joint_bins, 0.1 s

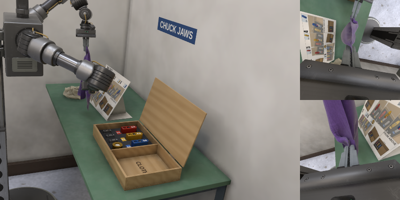R joints 74 46 -108 124 -10 -2 -117, 406 -45 247, 6 89 -46, 100 -6 0, 3. L joints 131 18 -104 122 -58 29 -69, 406 68 458, 1 -15 -99, -100 -1 -1, 2. Torso joints 923. Base. Camera -34 -1774 880, 42 84 -35, 91 -40 12

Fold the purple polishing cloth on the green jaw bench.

126 128 128 128 130 128 127 0 128 127 128 127 128 128 129 1 128 128 128 128
